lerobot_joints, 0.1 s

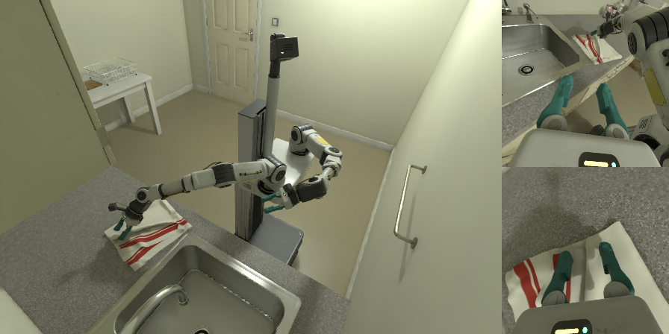R joints 109 65 -42 56 84 37 118, -331 -742 946, -25 -69 -68, -94 35 0, 40. L joints -32 84 103 59 143 -59 -56, 155 -418 1113, -72 -60 -35, -65 76 4, 36. Torso joints 621. Camera 415 -995 1837, -38 66 -65, 85 52 3
{"right_j1.pos": 109.0, "right_j2.pos": 65.5, "right_j3.pos": -41.7, "right_j4.pos": 56.3, "right_j5.pos": 83.9, "right_j6.pos": 37.2, "right_j7.pos": 117.8, "right_grip.pos": 56, "left_j1.pos": -32.4, "left_j2.pos": 84.3, "left_j3.pos": 103.1, "left_j4.pos": 58.7, "left_j5.pos": 143.4, "left_j6.pos": -58.7, "left_j7.pos": -56.1, "left_grip.pos": 50, "t1.pos": 621.0}

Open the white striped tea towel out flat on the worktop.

{"right_j1.pos": 110.6, "right_j2.pos": 67.1, "right_j3.pos": -39.8, "right_j4.pos": 55.5, "right_j5.pos": 85.7, "right_j6.pos": 36.3, "right_j7.pos": 114.7, "right_grip.pos": 32, "left_j1.pos": -32.4, "left_j2.pos": 84.4, "left_j3.pos": 103.1, "left_j4.pos": 58.7, "left_j5.pos": 143.4, "left_j6.pos": -58.8, "left_j7.pos": -56.2, "left_grip.pos": 50, "t1.pos": 621.0}
